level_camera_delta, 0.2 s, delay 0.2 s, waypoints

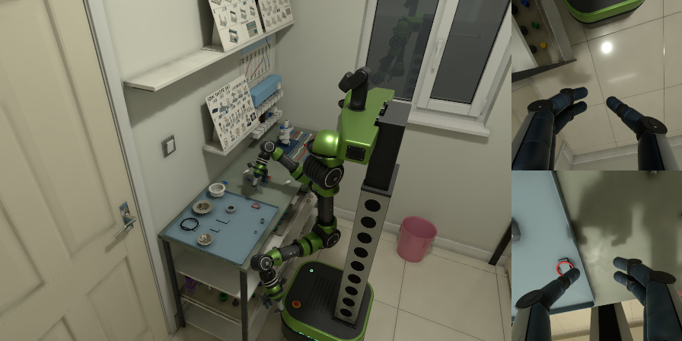R 23 1114 1495, 0 100 1, 57 -1 82, 47, tips 0 -33 145, 12 31 146, -12 32 147. L 73 1305 880, 0 100 0, 68 0 -73, 26, tips 0 22 146, 12 -21 146, -12 -21 146. Base. Camera 1980, 0 56 83, 100 0 0

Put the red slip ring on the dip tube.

R475520418499486499501t500500500i500499500m500499500 L500500500500500500499i500500500m500500500 B500500500
